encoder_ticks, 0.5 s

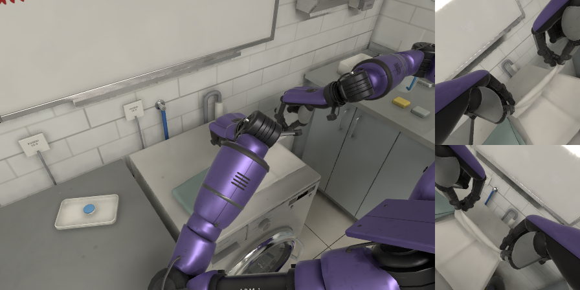R joints 89 28 -85 124 41 -87 82, 690 -20 123, 17 5 -98, 96 23 18, 0, tips 30 76 215, 43 99 220, 10 95 218, -18 75 98, -39 73 89. L joints 51 42 -39 133 37 -94 46, 696 243 123, 17 -4 -98, -96 21 -17, 0, tips 30 -77 215, 42 -98 220, 11 -95 218, -17 -75 98, -38 -73 89. Torso joints 408. Camera 60 766 898, 61 -43 -67, -57 -82 1
3066,2365,1080,3460,2512,1053,2979,0,30,76,215,43,99,220,10,95,218,-18,75,98,-39,73,89,2623,2527,1609,3559,2471,982,2572,0,30,-77,215,42,-98,220,11,-95,218,-17,-75,98,-38,-73,89,408

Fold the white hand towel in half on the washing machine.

3042,2360,1044,3523,2452,1015,3034,0,30,102,204,38,80,213,10,82,211,-18,75,98,-38,73,89,2554,2562,1607,3627,2432,1010,2595,0,30,-103,204,38,-81,213,10,-81,211,-18,-75,98,-37,-73,89,405
